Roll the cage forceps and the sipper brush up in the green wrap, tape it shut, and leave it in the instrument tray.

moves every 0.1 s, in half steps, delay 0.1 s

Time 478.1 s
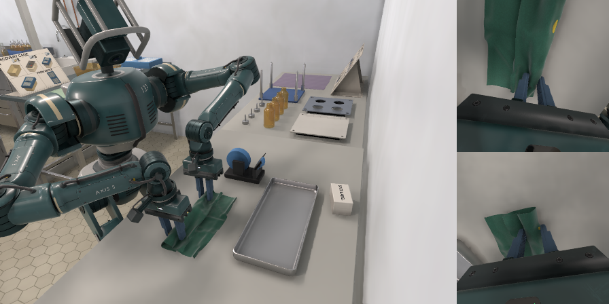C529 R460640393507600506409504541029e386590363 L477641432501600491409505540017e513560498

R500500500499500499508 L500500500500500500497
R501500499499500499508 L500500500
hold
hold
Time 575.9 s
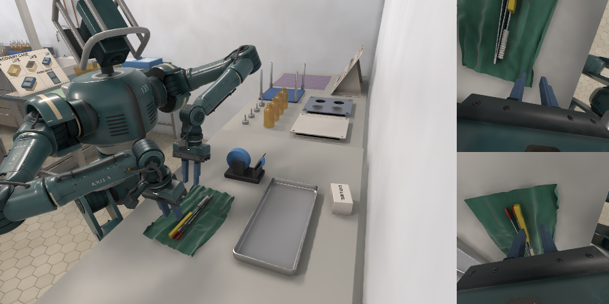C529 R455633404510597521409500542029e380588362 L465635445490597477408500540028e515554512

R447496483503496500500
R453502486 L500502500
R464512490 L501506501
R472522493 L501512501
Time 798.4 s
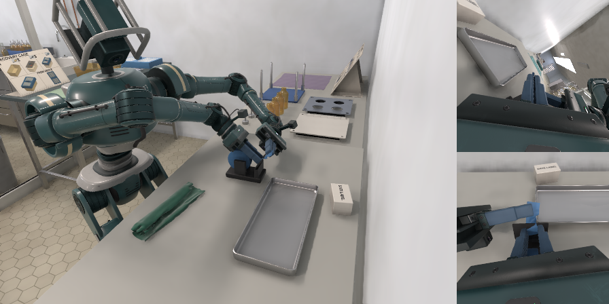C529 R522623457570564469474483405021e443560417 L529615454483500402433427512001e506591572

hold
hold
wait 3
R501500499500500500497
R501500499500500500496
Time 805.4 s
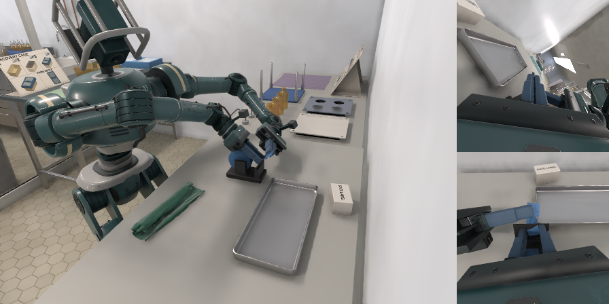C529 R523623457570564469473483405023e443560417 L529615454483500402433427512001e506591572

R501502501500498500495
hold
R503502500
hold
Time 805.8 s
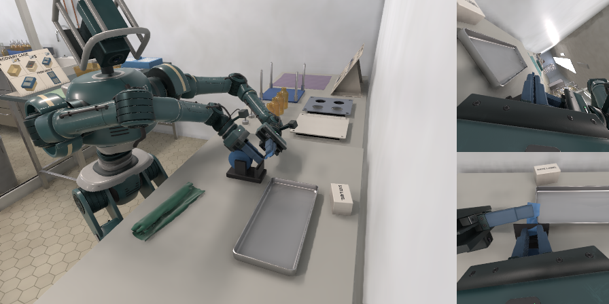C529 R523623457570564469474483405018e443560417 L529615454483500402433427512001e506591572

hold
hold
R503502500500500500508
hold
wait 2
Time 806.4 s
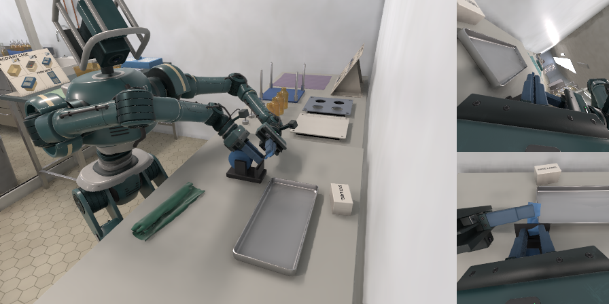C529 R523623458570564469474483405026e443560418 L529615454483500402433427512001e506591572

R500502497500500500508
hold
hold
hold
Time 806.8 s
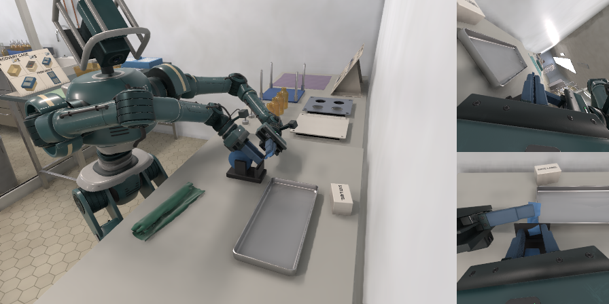C529 R523623457570564469474483405033e443560417 L529615454483500402433427512001e506591572

hold
hold
R503502497
R506504497
R507506496
R509508495
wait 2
R504506496501500501500
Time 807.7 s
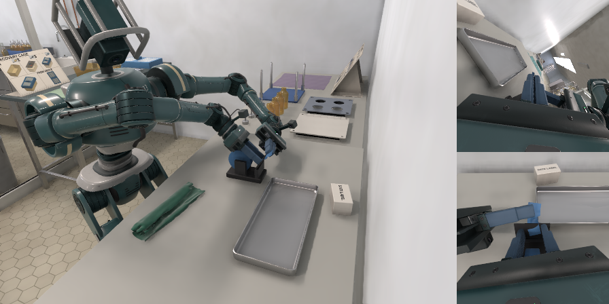C529 R523623457570564468473482405034e443561418 L529615454483500402433427512001e506591572

R503502497
R499500499
R496498498
hold
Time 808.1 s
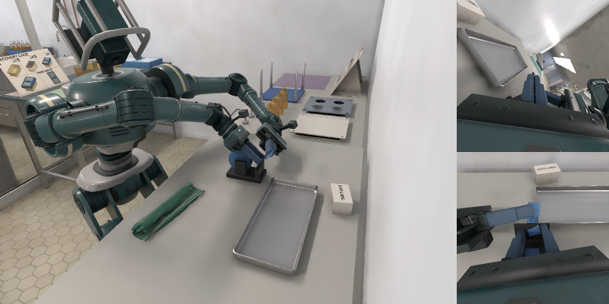C529 R522623457570564469473483405034e443560417 L529615454483500402433427512001e506591571

hold
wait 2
R500500500500498500500
R497500500500496500500
R499500499500494500500
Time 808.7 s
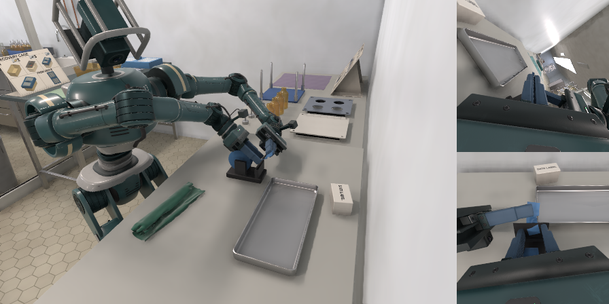C529 R522623457570564470475483405034e443560417 L529615454483500402433427512001e506591572

R499500499500494500500
R501502499
R501504499
R504504499
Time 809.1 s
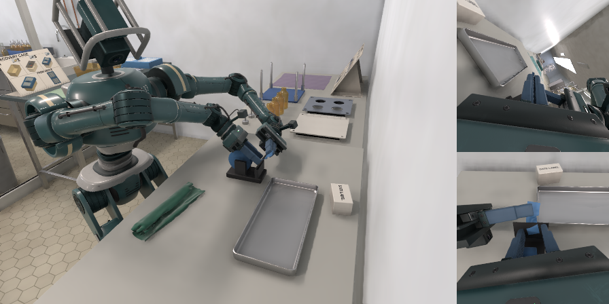C529 R522623457571564472477483404034e443560415 L529615454483500402433427512001e506591572

R504504499
hold
hold
R504504499500498500494
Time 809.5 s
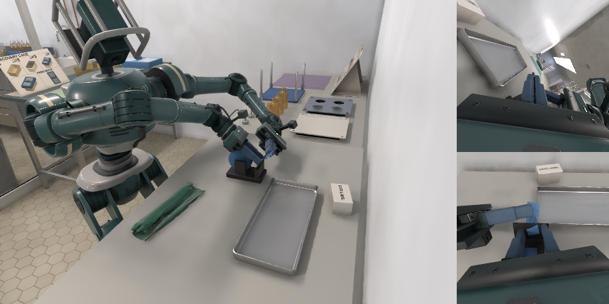C529 R522623457571564471477483404034e443560416 L529615454483500402433427512001e506591572

hold
R504504502501498501494
hold
hold
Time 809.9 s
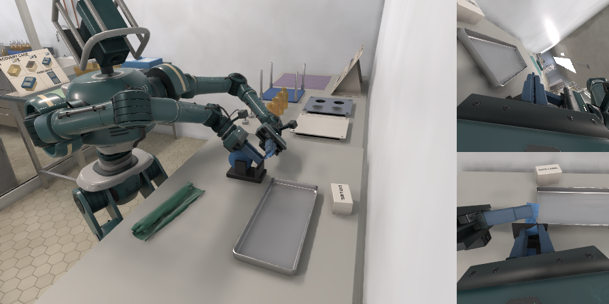C529 R522623456571564471477482404023e443560416 L529615454483500402433427512001e506591572

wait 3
R503506503500498500494
hold
R504506504503498500494
hold
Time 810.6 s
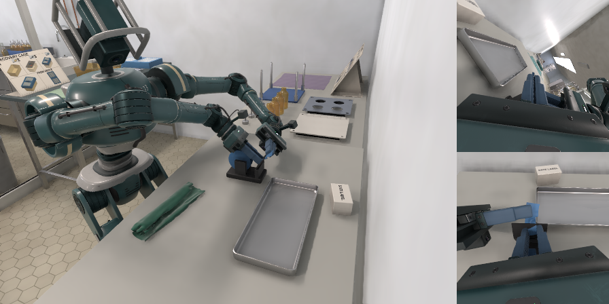C529 R522623456571564471477482404015e443560416 L529615454483500402433427512001e506591572

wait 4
R504502502
L503498500
R504500502
R506498500 L503496500
R507498499
R507498499
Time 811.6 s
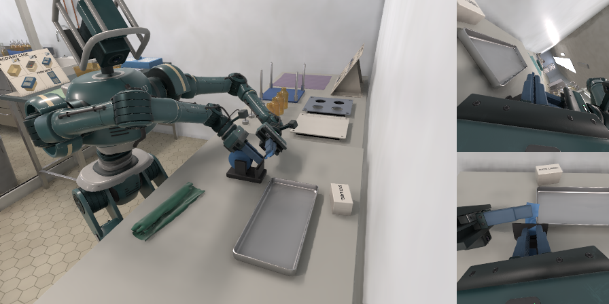C529 R523622457571564471477483404015e443560415 L529615454482500402433427512001e506591572

R506498497 L504496499
R506496497
R507496496
R506496497 L503494497
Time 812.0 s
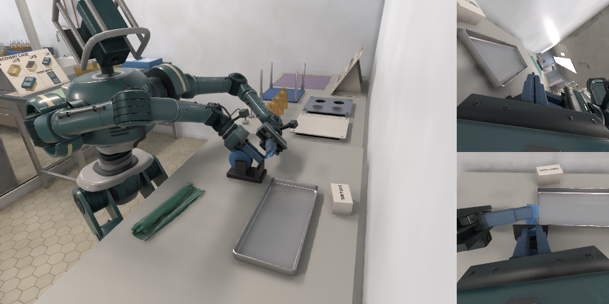C529 R523622456571564472477483404015e443560415 L530615454482500402433427512001e506591572

hold
hold
hold
R496496501
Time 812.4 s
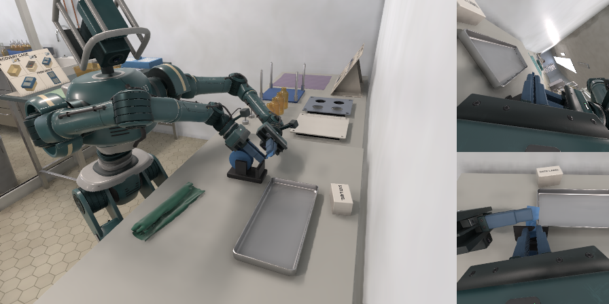C529 R524621456571564472477483404015e443560415 L530615454482500402433427512001e506591571

R489490502
R484486506
R484486506
R485488508
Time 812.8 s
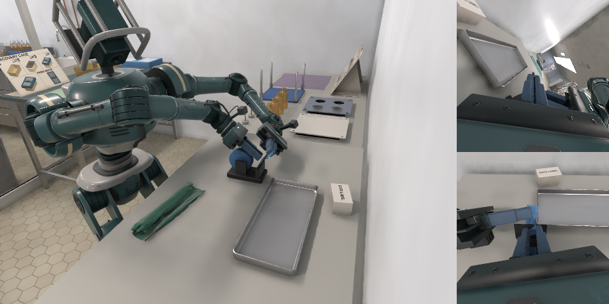C529 R521619457571564472477483404015e442558415 L530615454482500402433427512001e506591571

R487490506
R491494505
hold
hold
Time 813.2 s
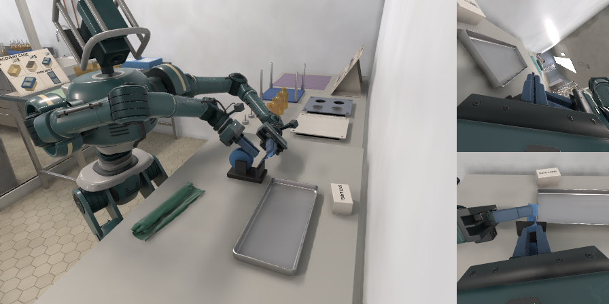C529 R520618458571564472477483404015e441557415 L530615454482500402433427512001e506591571

R500500500500500500505 L504498499501498510500
R499502501500500500510 L504502499506496519500
L504504496509496524500
R499502501500500500505 L504506496509496524500
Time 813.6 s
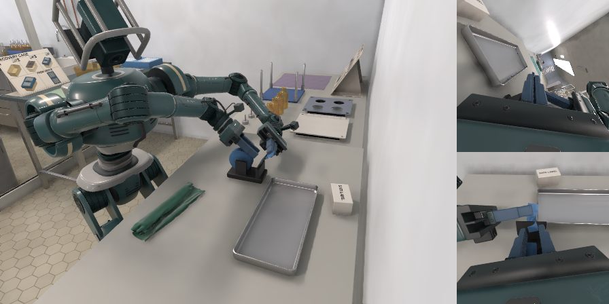C529 R519618458571564472477483404025e441557415 L530616454484502401441420508001e506591572

R499502501 L504508496510496526500
R499502501500500500505 L503508497512496525500
R497502500 L503510497510496523500
R497502500 L503512497510498523500
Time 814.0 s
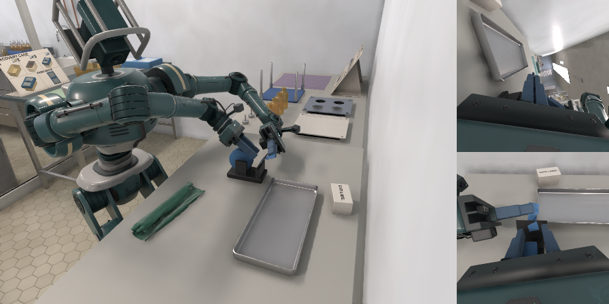C529 R519618458571564472477483404035e441557415 L531617453486506401457410500001e506590571

L504512499509498524500
L504510499510496523500
L501510499512496522500
L500508500512496522500
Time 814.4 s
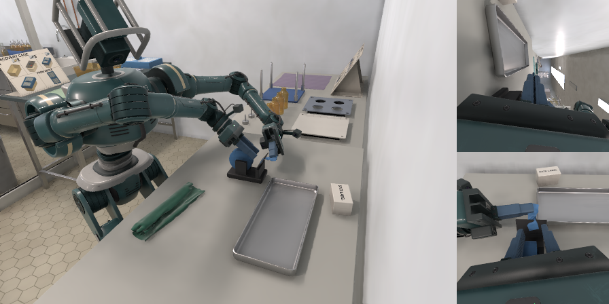C529 R519618458571564472477483404035e441557415 L532620453487512402473404492001e507589571

L501508499513496520500
L501510499513496520500
L501508499513496520500
L500508500513496520500
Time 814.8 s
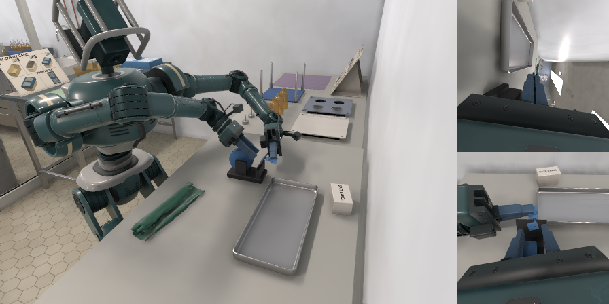C529 R519618458571564472477483404035e441557415 L532621453487518402486402484001e507588571

L499508499512498519500
L499508499512498519500
L499508499513496520500
L499510499515496519500
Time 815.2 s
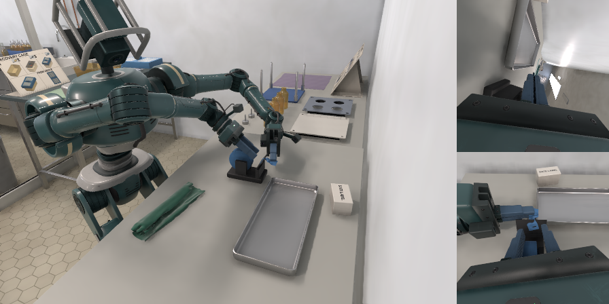C529 R519618458571564472477483404035e441557415 L532623453486524404501403475001e508586570

L499510499515496519500
L499510499513496520500e508484490
L500508500512496519500
L499506499509496516500
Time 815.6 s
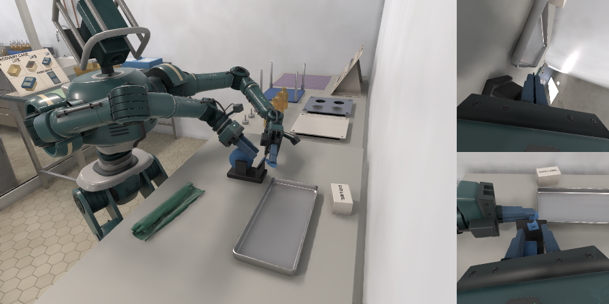C529 R519618458571564472477483404035e442557415 L532625453485531406515407467001e509583569

L497508500509494516500
L499508499509494516500
L500508500509494516500
L500508500509494516500
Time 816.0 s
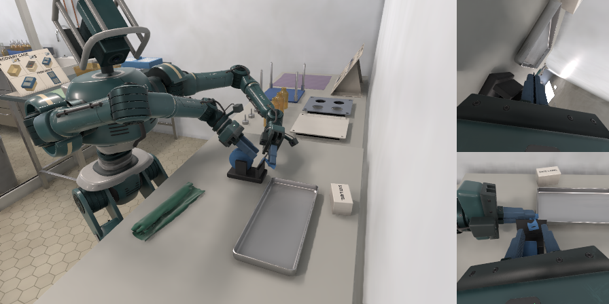C529 R519618458571564472477483404035e442557415 L531626453484535408528412461001e509582568

L500508500510494517500
L500510500510494517500
L500510500509494516500
L500510500509494516500
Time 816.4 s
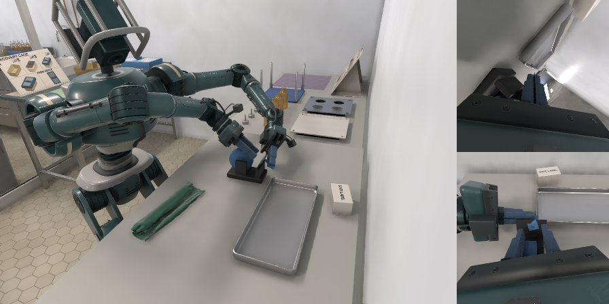C529 R519618458571564472477483404035e442557415 L530627453483538409539418458001e510580567

L499510501510494517500
L500510500511494515500
L500510500508496509500
L503508500
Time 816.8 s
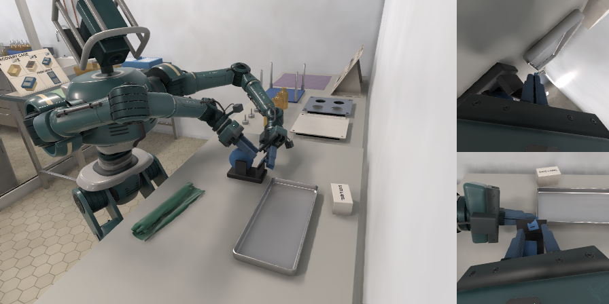C529 R519618458571564472477483404035e442557415 L530628453481541411548425455001e510579567

hold
hold
L503506500
L500504500
hold
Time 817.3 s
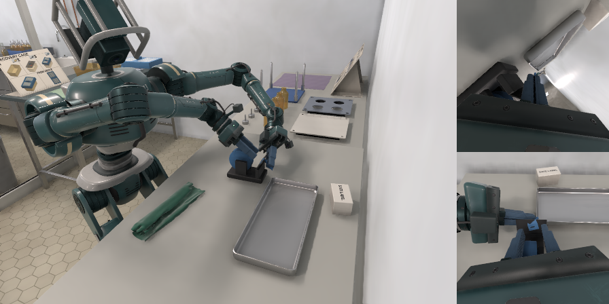C529 R519618458571564472477483404035e442557415 L530628453482542411548425455001e510579567

L499502501
hold
L497500503
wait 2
L494500503
hold
L493498504
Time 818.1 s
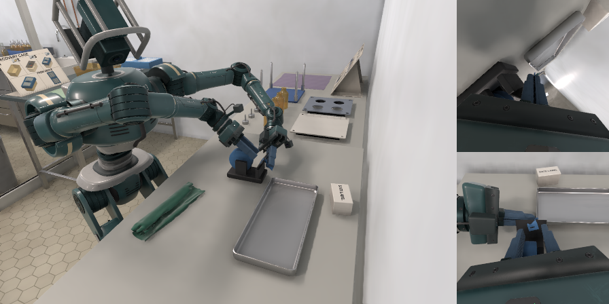C529 R519618458571564472477483404035e442557415 L530628454482542411548425455001e510579567

L491496502
hold
L492494500
hold
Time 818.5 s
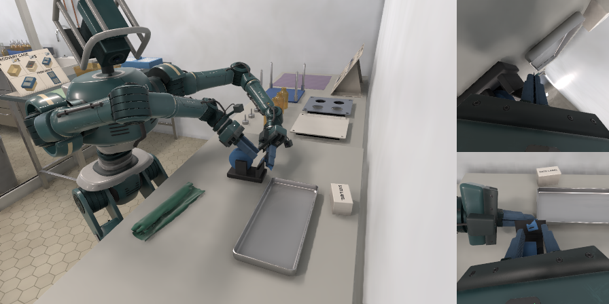C529 R519619458571564472477483404035e442557415 L529627455482542411548425455001e509579568

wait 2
L493496495
L496498496
L496500496
hold
R500500500 L497498494
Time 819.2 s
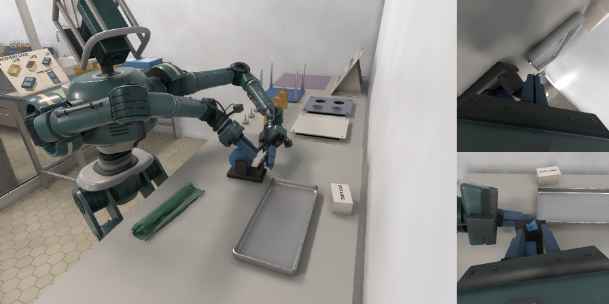C529 R519618458571564472477483404035e442557415 L529628455482542411548425455001e509579568

L497496494
L497494494
L500494494
L500492494
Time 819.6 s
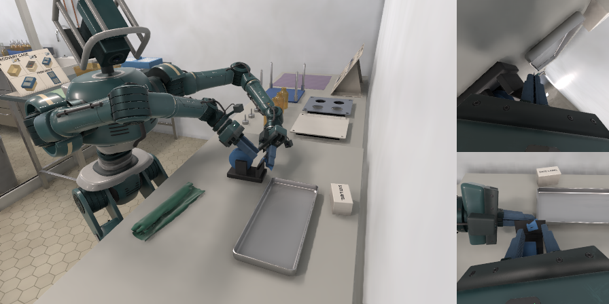C529 R519618458571564472477483404035e442557415 L529627454482542411548425454001e510579567

L500492494
L502492496
L502492496
hold
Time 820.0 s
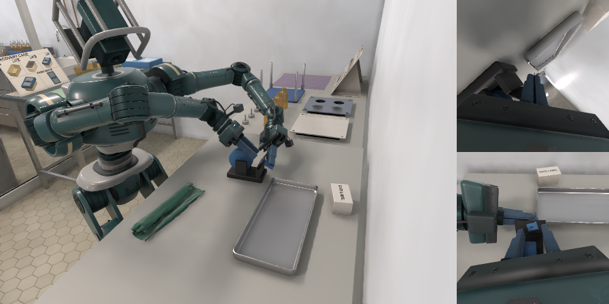C529 R519618458571564472477483404035e442557415 L530627454482542411548425454001e510579567

hold
hold
L499498499500504506500
L499498499502506511500
L499500501504508513500
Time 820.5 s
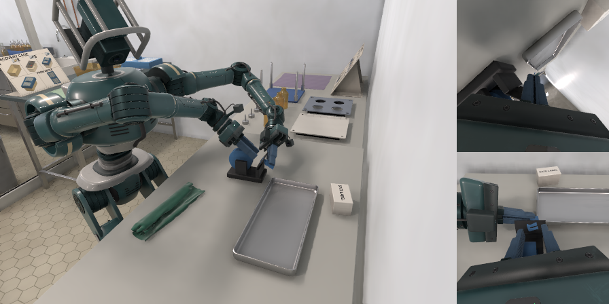C529 R519618458571564472477483404035e442557415 L530626453479542412549426454001e510579566

L499500501504508513500
L499502501504508513500
L500502500504506513500
L499502501504506513500
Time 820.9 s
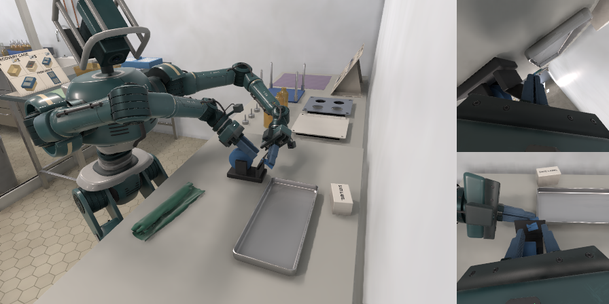C529 R519618458571564472477483404035e442557415 L530626454470542414554433448001e512579563

L499502501504508513500
L499502501504508513500
L499500501502506514500
L499498501502506514500
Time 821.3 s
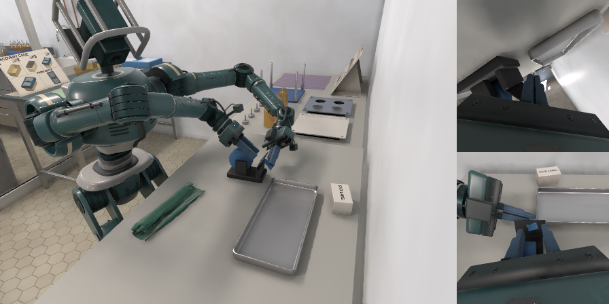C529 R519618458571564472477483404035e442557415 L529627454462541417557439445001e513579560

L499500501504506513500
L500500500504506513500
L500500500503506516500
L500500500502506514500
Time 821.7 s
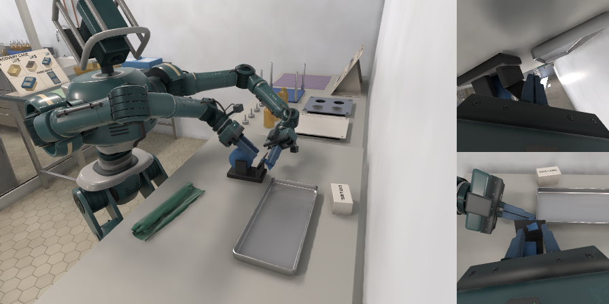C529 R519618458571564472477483404035e442557415 L529627454455538419560446441001e515580557

L499500501504506513500e508496482
hold
hold
hold
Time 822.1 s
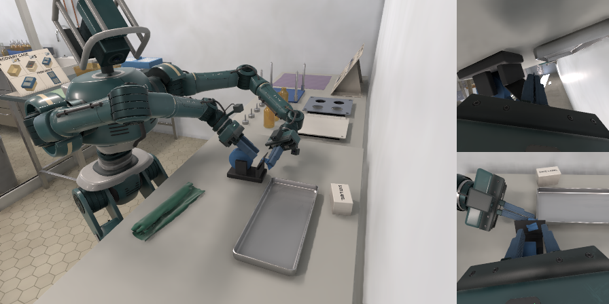C529 R519618458571564472477483404035e442557415 L529627454450536421562452438001e516579555

hold
L499500501
L497498503
L497498503
L496498501
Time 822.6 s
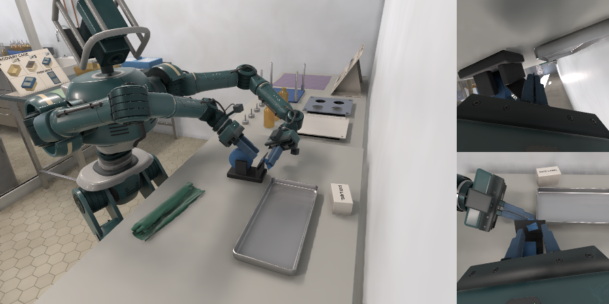C529 R519618458571564472477483404035e442557415 L529626454450536421562451438001e516579555

hold
L499500501
L497500503
hold
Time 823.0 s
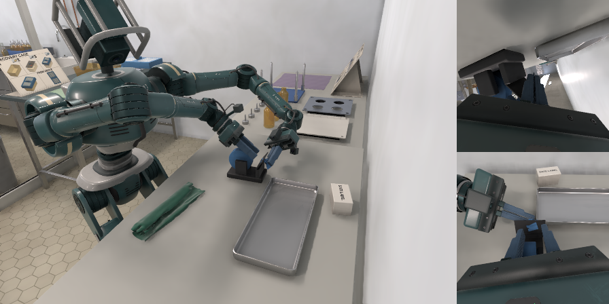C529 R519618458571564472477483404035e442557415 L528626455450536421562451438001e515579556

hold
hold
R503500500499498501500 L500502500497500497500
R507502499 L501502499493498493500
R507502499499498501500 L501502499492498491500
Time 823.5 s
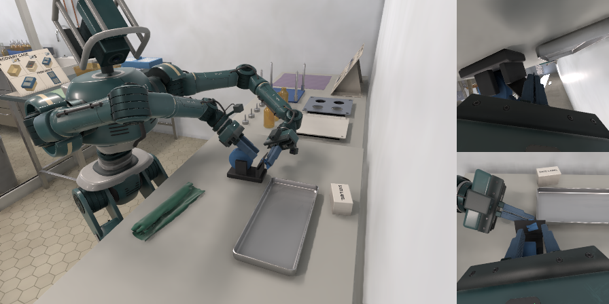C529 R519618458571564472478482404035e442557415 L528626455451536421561450439001e515579556

R508504500499498501500 L503502500492498491500
R507502499497498500500 L503502500492498491500
R507502499497498500500 L503502500492496491500
R507500499497498500500 L501500499492496491500
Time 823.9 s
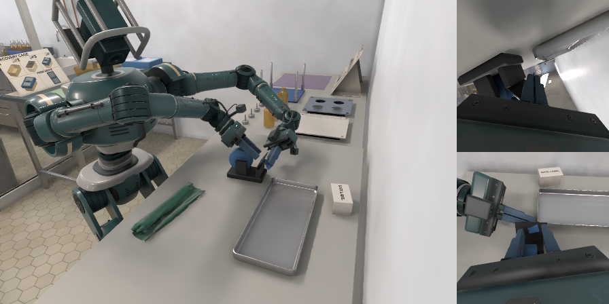C529 R521619458571564472479481404035e442557416 L528627454454534418559442443001e514580558

R509500498499498501500 L501500499492498491500
R509502498499496501500 L501502499492498491500
R509502498 L503504500492498491500
R507502499497498500500 L503502500491498490500
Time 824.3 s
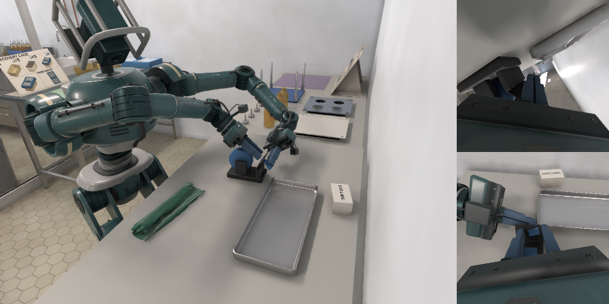C529 R523619458571564473482480404035e442558416 L529627454458532415556436448001e513582560

R507500499497498500500 L504500499491498490500
R507500499499498501500 L501502499492496491500
R507500499499498501500 L501502499493496493500
L501502499495498494500
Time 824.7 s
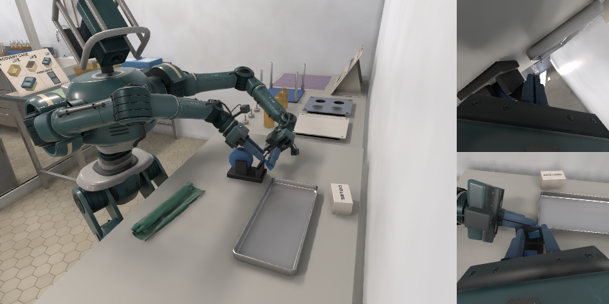C529 R524619457571564473483478404035e442558416 L530627454462530412552429453001e513583562

R501502501 L500500500
hold
hold
hold
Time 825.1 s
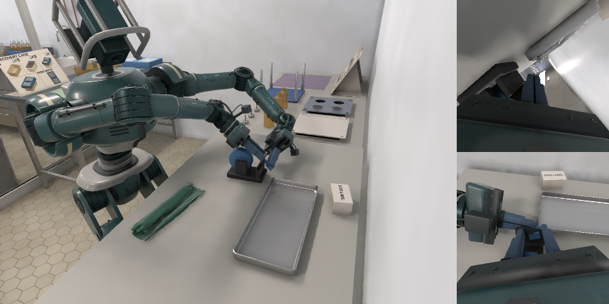C529 R525620458571564473483478404035e443558416 L530627454463529412551427455001e513583562

L503502500
L504502499
L503502497
L501502499
hold
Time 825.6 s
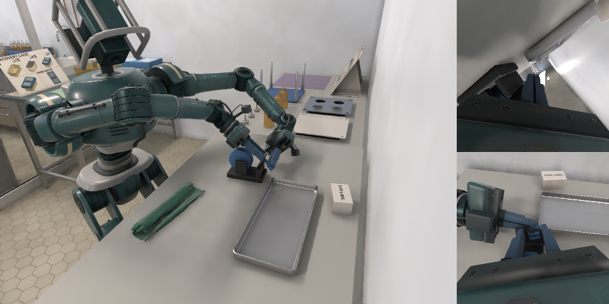C529 R525620458571564473483478404035e443558416 L530628454463529412551427455001e513583561

L500502500
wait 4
L497498500
L496496501
hold
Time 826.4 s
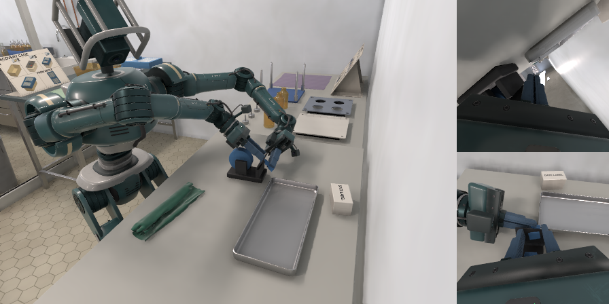C529 R525620458571564473483478404035e443558416 L530628454463529412551427455001e513583561

L499496501
L497496500
L496496501
L497498503
